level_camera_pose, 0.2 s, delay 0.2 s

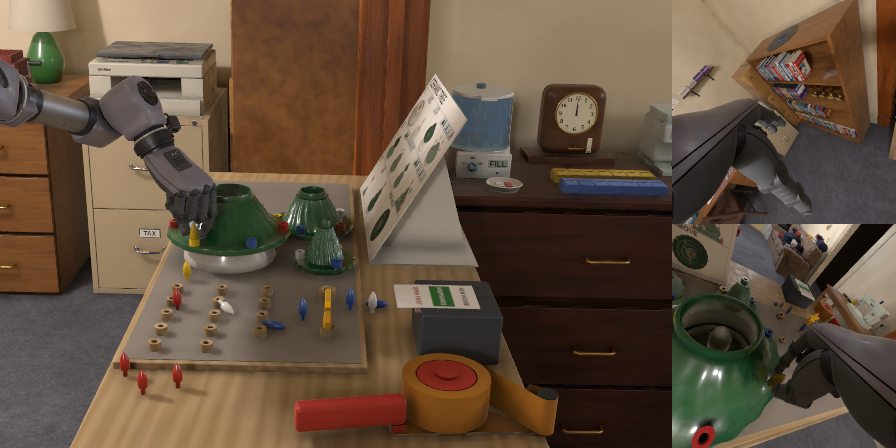R -216 487 1284, 1 100 2, 85 0 -53, 5, tips 14 32 124, 22 59 126, 5 45 63, -12 43 55, -28 40 51. L -759 -29 1961, 0 100 0, -50 0 -87, 96, tips 15 12 123, 26 -105 124, 5 -106 125, -16 -106 122, -40 -102 103. Base. Camera 1439, 1 34 94, 100 -3 0
R446622571501600502585500447005t500500500i500500500m500500500r500500500l500500500 L310493740500600500450500413096t500500500i500500500m500500500r500500500l500500500 B500500500

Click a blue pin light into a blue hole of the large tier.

R446622571501600502585500447013t501494500i501507500m500499509r500498509l500498508
